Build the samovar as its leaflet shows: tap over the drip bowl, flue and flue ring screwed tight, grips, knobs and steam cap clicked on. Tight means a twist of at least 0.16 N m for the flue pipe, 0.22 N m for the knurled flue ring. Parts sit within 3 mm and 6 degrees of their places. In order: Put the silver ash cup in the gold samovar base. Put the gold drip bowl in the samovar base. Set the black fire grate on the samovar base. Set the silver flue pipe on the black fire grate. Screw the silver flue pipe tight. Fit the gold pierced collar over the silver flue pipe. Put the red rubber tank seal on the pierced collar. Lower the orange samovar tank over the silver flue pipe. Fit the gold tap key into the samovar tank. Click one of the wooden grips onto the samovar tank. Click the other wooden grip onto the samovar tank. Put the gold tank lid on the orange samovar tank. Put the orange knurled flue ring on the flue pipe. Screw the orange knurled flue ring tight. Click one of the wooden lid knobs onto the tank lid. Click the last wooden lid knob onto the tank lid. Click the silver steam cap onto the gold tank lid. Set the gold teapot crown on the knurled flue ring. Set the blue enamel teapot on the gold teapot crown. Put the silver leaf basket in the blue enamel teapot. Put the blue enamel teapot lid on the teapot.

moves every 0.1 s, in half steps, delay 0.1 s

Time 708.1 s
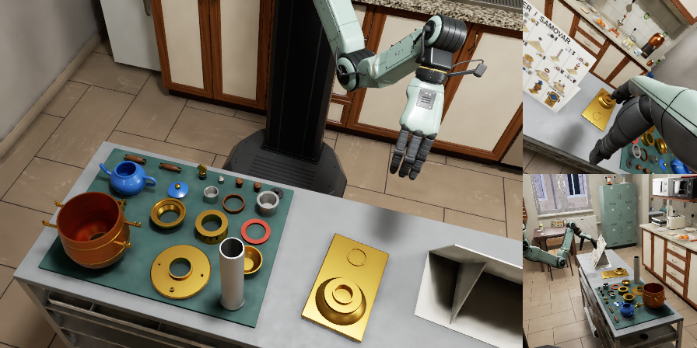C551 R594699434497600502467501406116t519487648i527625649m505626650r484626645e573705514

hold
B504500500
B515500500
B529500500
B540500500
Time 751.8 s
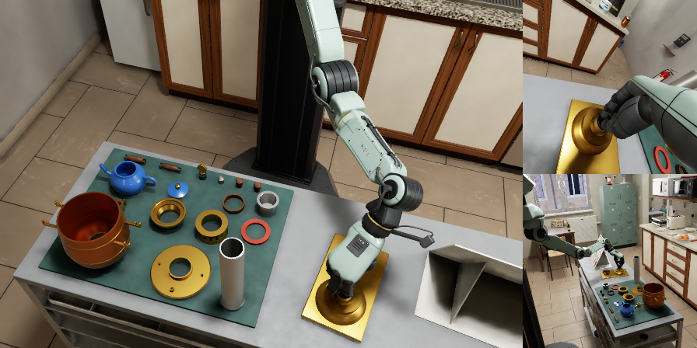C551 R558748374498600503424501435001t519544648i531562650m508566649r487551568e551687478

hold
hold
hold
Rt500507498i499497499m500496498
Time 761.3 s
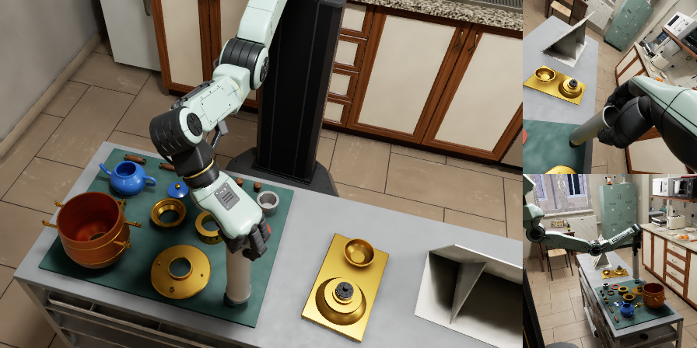C551 R495699374497600497577501437044t520524648i531587649m508587649r487551568e496666466

R545458500
R554470503
R559482507
R562488506
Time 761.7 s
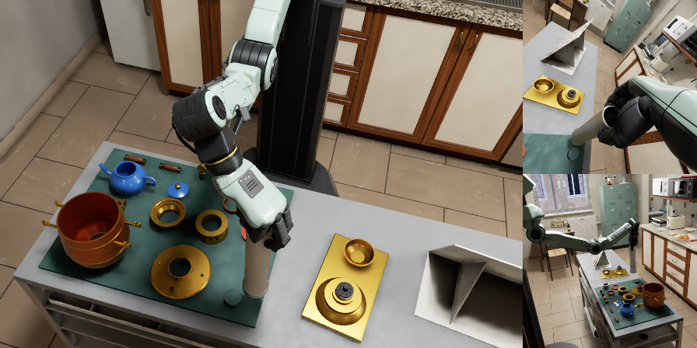C551 R505690373497600497577501437044t520524648i531587649m508587649r487551567e501666464

R562488504
R562488504
R562488506
R561488508
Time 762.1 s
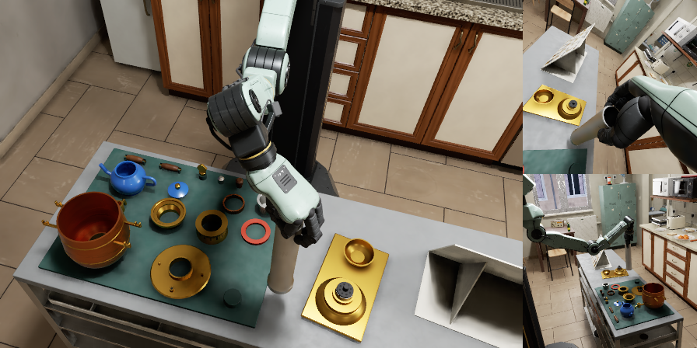C551 R521688375497600498577501437044t520524648i531587649m508587649r487551567e510670464

R563486509
R565486510
R563488509
R564490505
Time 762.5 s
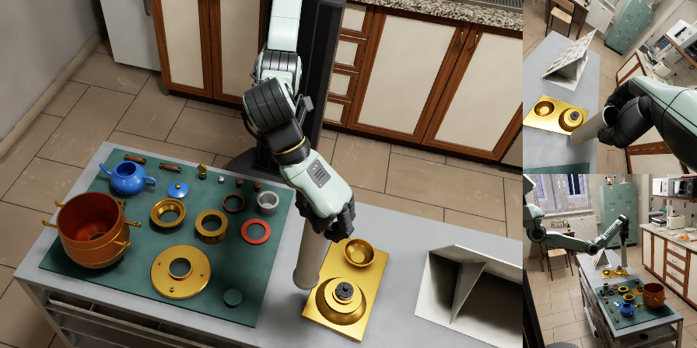C551 R535685376497600497577501437044t520524648i531587649m508587649r487551567e518672464

R563494498
R561502491
R558512488
R554516486
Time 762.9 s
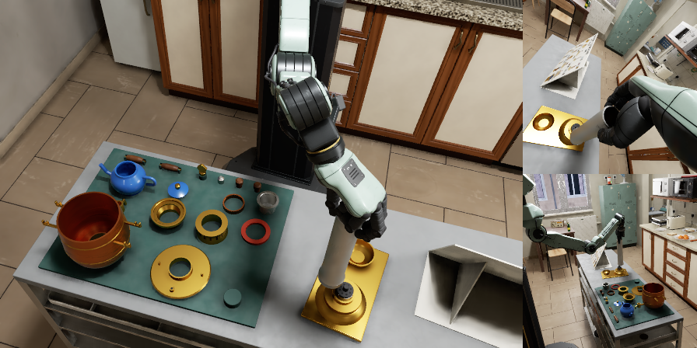C551 R547685376497600498577501437044t520524648i531587649m508587649r487551567e524672464

R538516491
R516516497
R502512501
hold
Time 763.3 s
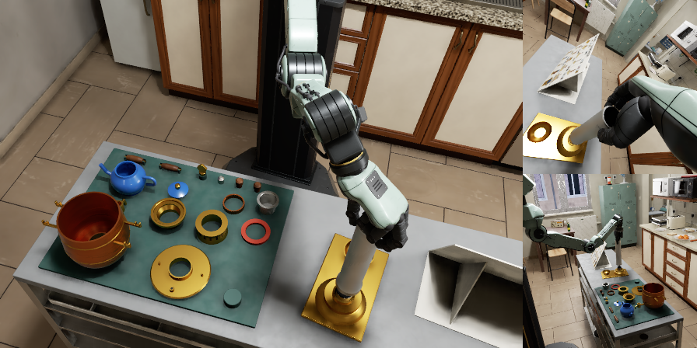C551 R556690373497600498577501437044t520524648i531587649m508587649r487551567e528672464

hold
hold
hold
hold
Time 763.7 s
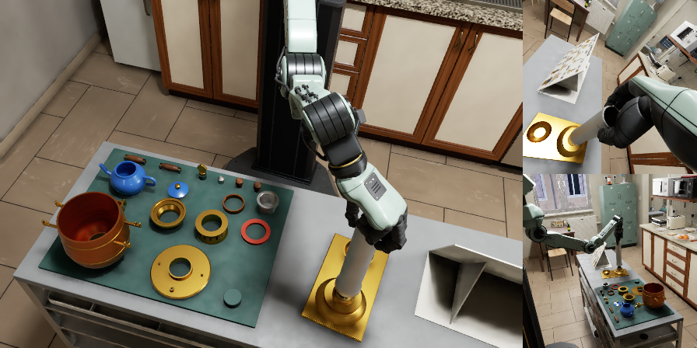C551 R556690373497600498577501437044t520524648i531587649m508587649r487551567e528672464

R497496501
hold
R499496502
Rt500520496m500491497r500501500
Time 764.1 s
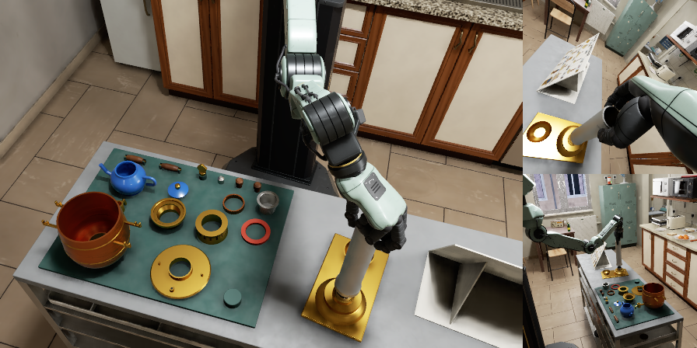C551 R556690373497600498577501437044t520524648i531587649m508587649r487551567e528672464

hold
hold
R499500502
R497504501
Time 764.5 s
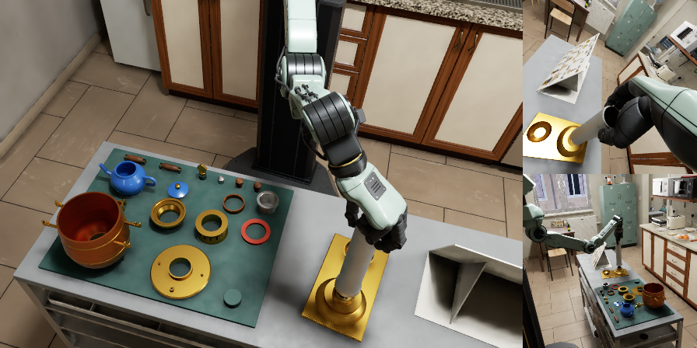C551 R556690373497600498577501437044t519524648i531587649m508587649r487552567e528672464

R497508503
R497510503
R499512502
R499514502
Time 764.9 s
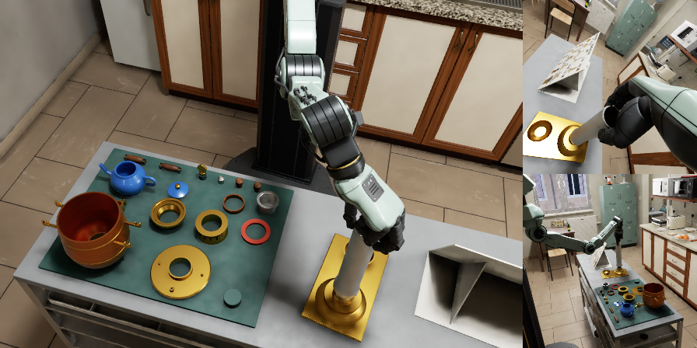C551 R555692374497600498577501437044t519524648i531587649m508587649r487552567e528674465

R499516502
R497514501
R499512502
R499510502
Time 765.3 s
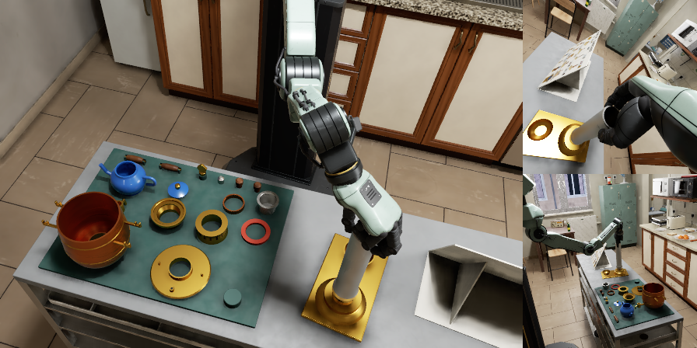C551 R555696374497600498578501437044t519524648i531587649m508587649r487552567e528676466

R499508502
R499504502
hold
hold
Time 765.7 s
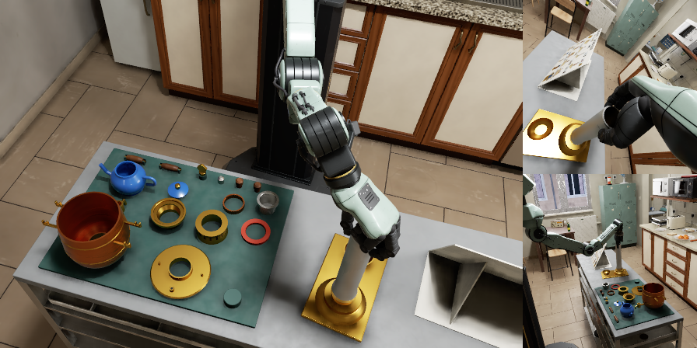C551 R555699374497600498577501437044t519524648i531587649m508587649r487552567e528677467

hold
R502498501
R502500501
R502502501
R501502503t502520496
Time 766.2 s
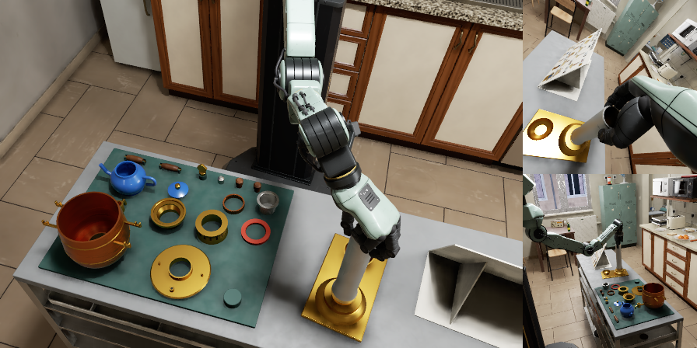C551 R555699374497600498577501437044t519524648i531587649m508587649r487552567e528677467

R501502503
R502504501
R500504500
R500506500
